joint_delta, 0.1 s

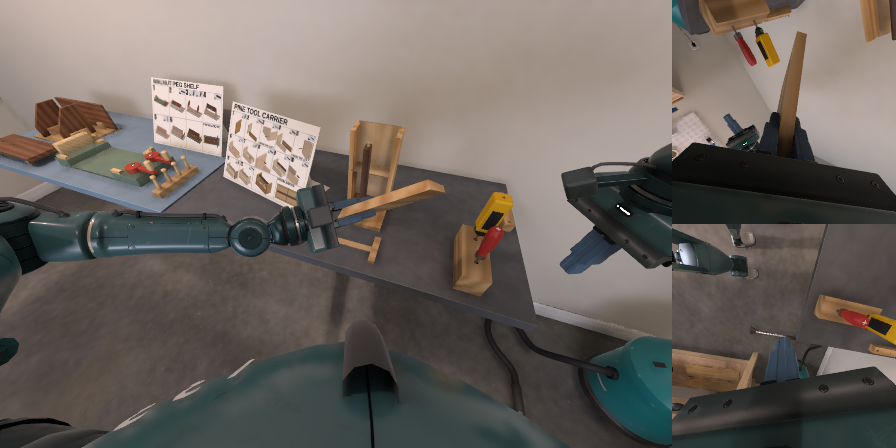R joints 131 76 -119 126 -76 94 -51, 339 -313 308, 0 0 -100, 98 18 0, 0. L joints 72 49 -97 120 108 15 -77, 445 -15 296, 43 -90 0, 70 33 63, 15. Torso joints 483. Base. Head 6 46. Camera 110 8 592, 69 7 -72, 10 -100 0

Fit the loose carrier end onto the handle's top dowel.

R500500500500500500500501 L528503482507499512424485 B500500500 E500500
